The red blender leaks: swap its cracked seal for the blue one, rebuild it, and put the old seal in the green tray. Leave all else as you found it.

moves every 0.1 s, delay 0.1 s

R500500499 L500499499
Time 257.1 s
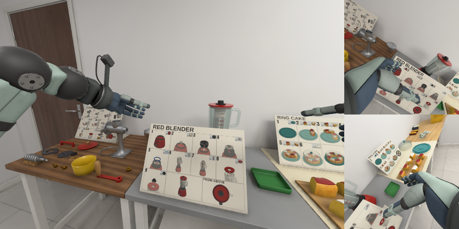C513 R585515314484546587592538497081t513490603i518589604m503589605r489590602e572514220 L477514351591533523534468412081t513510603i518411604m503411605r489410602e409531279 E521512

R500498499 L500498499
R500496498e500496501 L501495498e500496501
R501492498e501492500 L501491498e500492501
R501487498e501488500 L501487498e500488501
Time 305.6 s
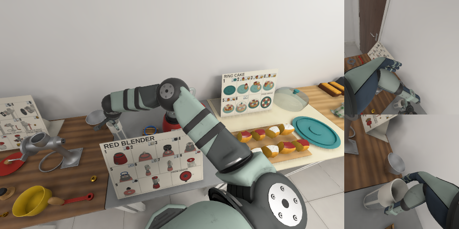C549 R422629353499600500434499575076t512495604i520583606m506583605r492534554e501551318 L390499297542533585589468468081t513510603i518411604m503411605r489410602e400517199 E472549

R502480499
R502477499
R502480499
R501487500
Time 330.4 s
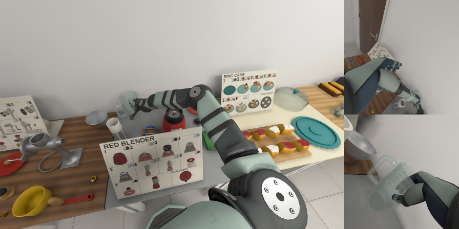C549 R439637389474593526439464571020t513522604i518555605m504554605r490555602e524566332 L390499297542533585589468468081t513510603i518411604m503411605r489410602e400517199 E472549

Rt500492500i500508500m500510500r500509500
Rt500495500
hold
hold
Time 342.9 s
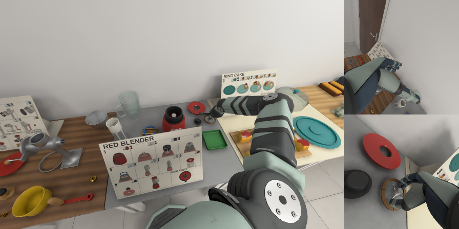C549 R566666391500600500531500595046t513509604i520567606m505567605r492534552e583568323 L390499297542534584589468468081t513510603i518411604m503411605r489410602e399517199 E472549

Rt500493501i500511500m500510500r500500504
Rt500492501i500511500m500511500r500500502
Rt500491500i500511500m500511500
Rt500490500i500510499m500511500
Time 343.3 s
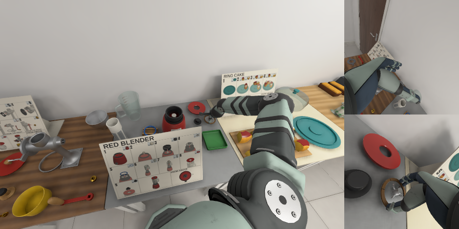C549 R566665391500600500531500595067t513500605i520580606m505579605r492534555e583568324 L390499297542533584589468468081t513510603i518411604m503411605r489410602e399517199 E472549

Rt500491499i500507499m500509500
Rt500494499
hold
hold
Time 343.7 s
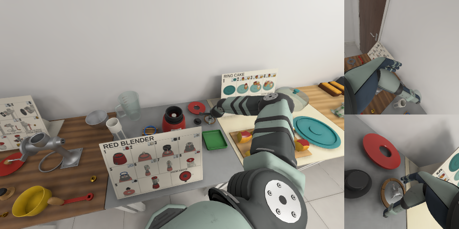C549 R566665391500600500531500595081t513490603i520587605m505589605r492534555e583568323 L390499297542533584589468468081t513510603i518411604m503411605r489410602e399517199 E472549

hold
hold
Rt500497499i498508497m498507499
Rt499494498
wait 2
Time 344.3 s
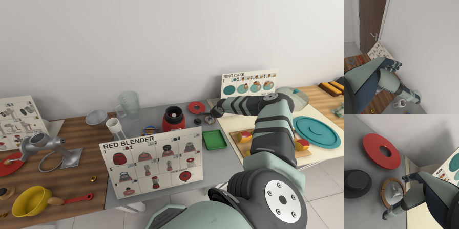C549 R566665391500600500531500595081t512485602i518594602m503596605r492534555e583568323 L390499297542533584589468468081t513510603i518411604m503411605r489410602e399517199 E472549

hold
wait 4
R500505501
R499510502500501501500
R499507501
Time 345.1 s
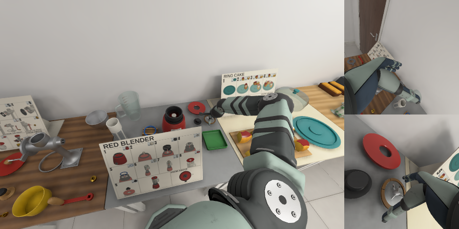C549 R566666392500600500531500595081t512484601i518594602m503596604r492534555e582569324 L390499297542533584589468468081t513510603i518411604m503411605r489410602e399517199 E472549

hold
hold
R500499498
hold
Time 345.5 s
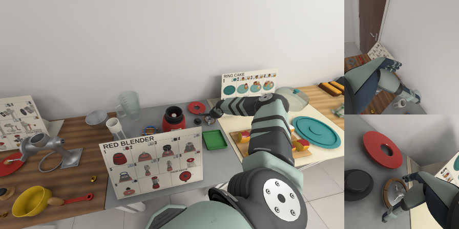C549 R566668392499600500532500595081t512484601i518594602m503596604r492534555e581570325 L390499297542533584589468468081t513510603i518411604m503411605r489410602e399517199 E472549

hold
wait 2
R499499498
hold
R500499499
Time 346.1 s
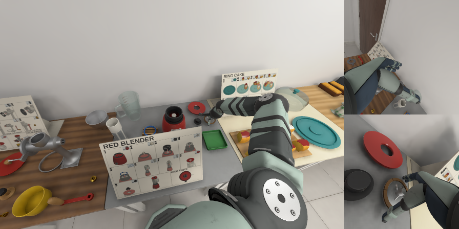C549 R565668392499600500532500595081t512484601i518594602m503596604r492534555e581570325 L390499297542533584589468468081t513510603i518411604m503411605r489410602e399517199 E472549

hold
Rt501509503i502492503m502490501
Rt501510503i502490503m502488501
hold
Rt500506501i500499500m501495500
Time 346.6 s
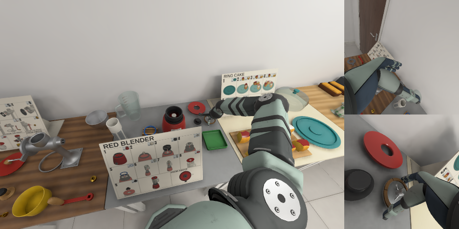C549 R566668392499600500532500595081t513490603i519586605m505588605r492534555e581570325 L390499297542533584589468468081t513510603i518411604m503411605r489410602e399517199 E472549

Rt500500501i500503499m500495500
Rt500502501i500502499m500499500
Rt500507502i500499500m500498500r500500498
Rt500508502
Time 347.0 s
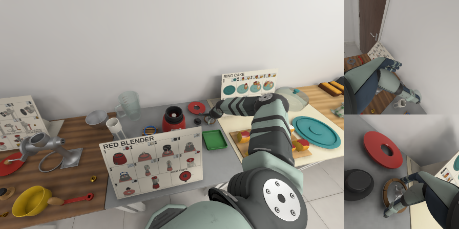C549 R566668392499600500532500595080t513491603i520584606m505584605r492534555e581570325 L390499297542533584589468468081t513510603i518411604m503411605r489410602e399517199 E472549

Rr500500497
Rm500498500
Rm500497500r500500498
Rt499505502r500500498
hold
